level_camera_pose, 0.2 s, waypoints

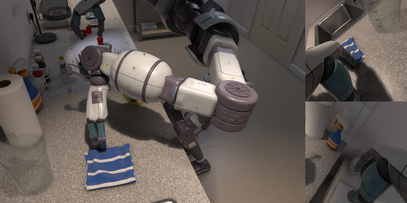R -253 456 1009, 0 100 0, -96 0 -27, 52, tips 21 22 153, 29 94 155, 6 94 154. L -181 649 636, -1 100 6, -14 -6 99, 79, tips 22 -17 153, 30 -116 155, 6 -117 155. Camera 832, 1 63 78, 100 -1 0
R437614502500600500404500473052t500500500i500500500m500500500 L455662409499600506486494599079t500500500i500500500m500500500

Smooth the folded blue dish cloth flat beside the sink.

Ri500499499 L454664408499600506481494598079t501500500
